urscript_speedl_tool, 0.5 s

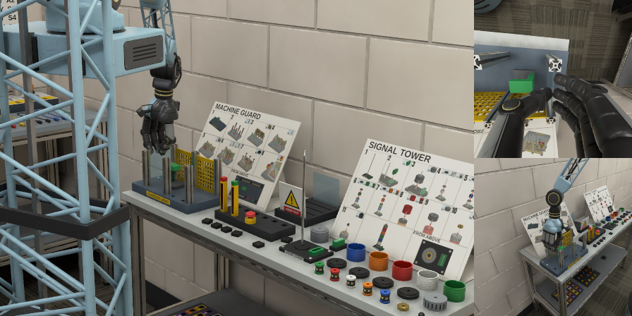R -253 653 2406, -10 99 11, -66 -15 74, 0, tips 0 -13 175, 30 9 178, 0 9 177, -30 8 178. Camera 802, 0 28 96, 100 0 0

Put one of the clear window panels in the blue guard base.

speedl(in_tool([-0.001, -0.001, 0.008, 0.00, 0.00, 0.00]), a=5)
rq_move(255)
set_thumb([0.000, -0.048, 0.025])
set_index([0.000, 0.028, 0.012])
set_middle([0.000, 0.026, 0.011])
set_ring([0.000, 0.029, 0.012])
